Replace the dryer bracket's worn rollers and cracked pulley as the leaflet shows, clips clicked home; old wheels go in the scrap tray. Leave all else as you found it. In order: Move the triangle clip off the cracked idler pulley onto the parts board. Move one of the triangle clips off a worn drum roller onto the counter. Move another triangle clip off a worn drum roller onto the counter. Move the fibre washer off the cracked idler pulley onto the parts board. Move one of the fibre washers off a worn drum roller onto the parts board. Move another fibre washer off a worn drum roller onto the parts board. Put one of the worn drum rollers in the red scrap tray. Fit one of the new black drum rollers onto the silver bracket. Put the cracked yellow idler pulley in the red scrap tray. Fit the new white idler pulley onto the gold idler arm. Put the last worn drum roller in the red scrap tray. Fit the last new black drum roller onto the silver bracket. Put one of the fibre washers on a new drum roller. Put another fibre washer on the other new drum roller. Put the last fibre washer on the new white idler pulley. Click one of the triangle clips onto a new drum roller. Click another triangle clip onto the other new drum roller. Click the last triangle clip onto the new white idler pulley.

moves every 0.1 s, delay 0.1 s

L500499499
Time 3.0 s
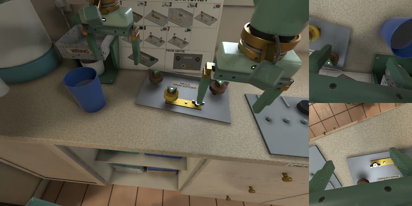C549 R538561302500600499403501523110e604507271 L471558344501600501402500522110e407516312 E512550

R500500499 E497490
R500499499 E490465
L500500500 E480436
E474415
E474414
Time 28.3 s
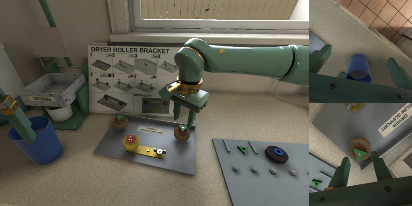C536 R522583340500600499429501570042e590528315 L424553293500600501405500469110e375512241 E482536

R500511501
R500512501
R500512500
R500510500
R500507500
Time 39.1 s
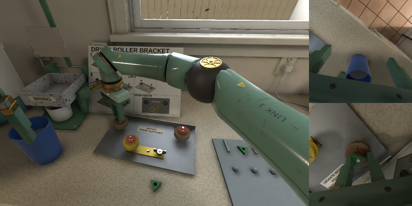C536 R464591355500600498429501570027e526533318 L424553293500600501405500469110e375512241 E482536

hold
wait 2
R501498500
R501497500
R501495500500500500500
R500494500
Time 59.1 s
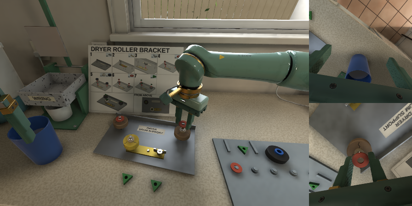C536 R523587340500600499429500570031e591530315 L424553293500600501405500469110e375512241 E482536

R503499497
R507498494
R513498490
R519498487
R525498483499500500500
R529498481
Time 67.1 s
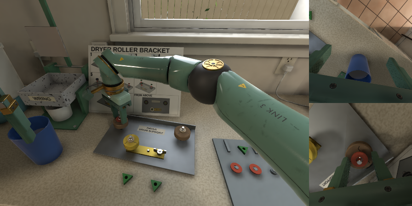C536 R464593354500600499429501570043e528534318 L424553293500600501405500469110e375512241 E482536

R501499498500500500460
R501499499500500500469
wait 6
R500499499
R500498499
R500496499
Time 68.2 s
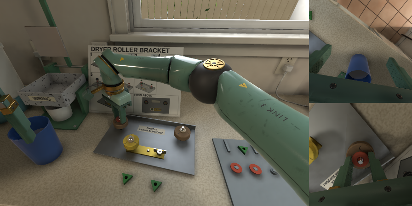C536 R465593354500600499429501570031e528534319 L424553293500600501405500469110e375512241 E482536

R500495498
R500494498
R500493499
R500491500
R501491500
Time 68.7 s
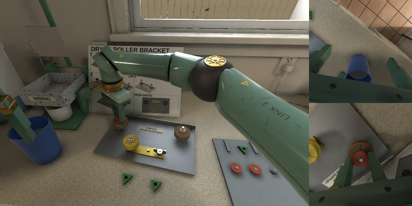C536 R465590353500600498429501570031e528533318 L424553293500600501405500469110e375512241 E482536

R501492500
R500493500
hold
R500497499
hold
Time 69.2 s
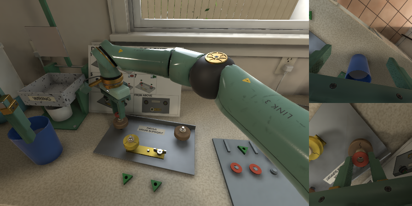C536 R465587354500600499429501570031e528531318 L424553293500600501405500469110e375512241 E482536

hold
hold
R504499498
R509497495
R517494490
R525491485
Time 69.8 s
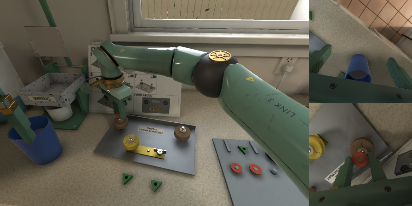C536 R466586353500600499429501570031e531530319 L424553293500600501405500469110e376512241 E482536

R533490481
R539491479
R543494480
R545497481499501500500e549501502
R546500482
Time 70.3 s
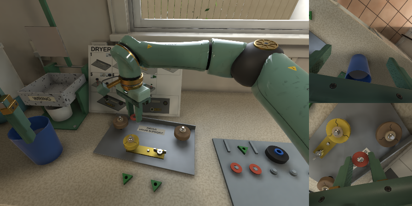C536 R483582344499600499428500570031e553526322 L424553293500600501405501469110e375512241 E482536

R546501483499502499500
R546500482
R546501481
R546502482499501499500
R546502482
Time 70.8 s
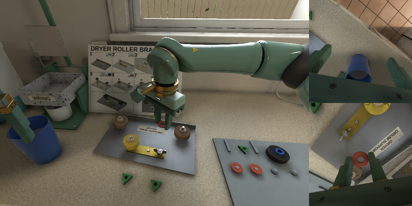C536 R507582334499600499430500571031e579526319 L424552293500600501405501469110e375512241 E482536

R546500482500501500500
R548498482500501500500
R548499483499502499500
R548502484
R547505484499502499500
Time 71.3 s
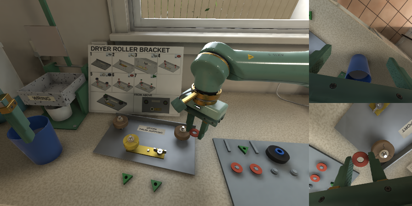C536 R531582325499600500432500573031e602528307 L424552293500600501405501469110e375512241 E482536

R545507484
R546509484500502499500
R546509486500502499500
R547509486500503499500
R546510485499503499500
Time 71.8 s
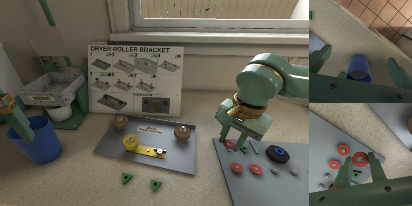C536 R555586317499600499434500575031e622536287 L424552293500600501405501469110e375512241 E482536

R545509484
R546509485499502499500
R546509486500503499500
R543511488
R532517491
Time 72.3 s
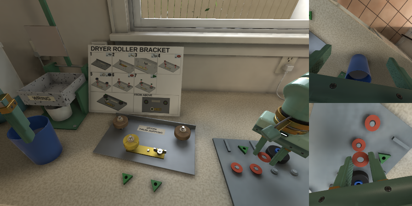C536 R578591309499600499438500578031e632546261 L424552293500600501405501469110e375512241 E482536

R519523495499501499500
R508520498
R502512499e499506495
R500505499
hold
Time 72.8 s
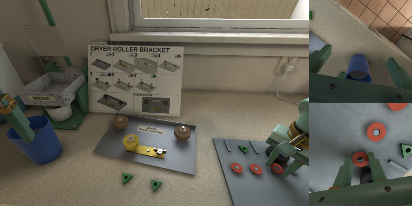C536 R587600307500600498439501579031e634549251 L424553293500600501405500469110e375512241 E482536

hold
hold
hold
hold
R500500499
R500501499
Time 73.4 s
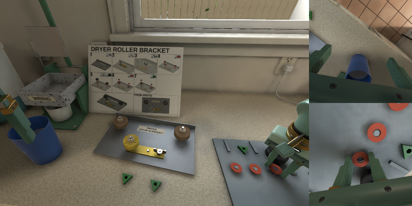C536 R587601307500600498439501579031e633550251 L424553293500600501405500469110e375512241 E482536

R500502499
R500503499
R500503500
R500502500
hold
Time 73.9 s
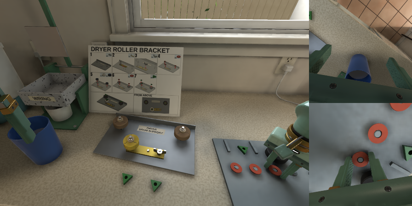C536 R587602307500600498439501579031e633550251 L424553293500600501405500469110e375512241 E482536

hold
hold
R500500500501500500515
R500500500501500500512
hold
hold
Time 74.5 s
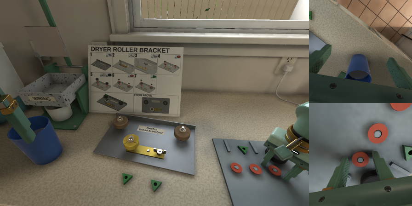C536 R587602307500600499439500579043e633550251 L424553293500600501405500469110e375512241 E482536

hold
hold
R500492499
R499485499
R499483499
R500485499
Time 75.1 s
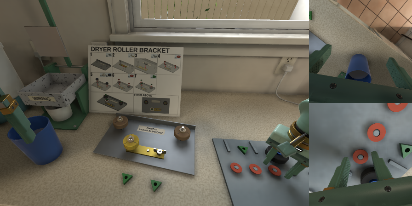C536 R587598307500600499439500579043e633550251 L424553293500600501405500469110e375512241 E482536

R501491499
R500497499
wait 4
R500499500
R500499501
hold
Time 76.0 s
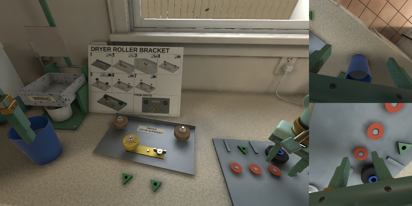C536 R587595306500600499439500579043e634549251 L424553293500600501405500469110e375512241 E482536

hold
hold
R498498501500500500529
R496494503
R491489505
R486486507
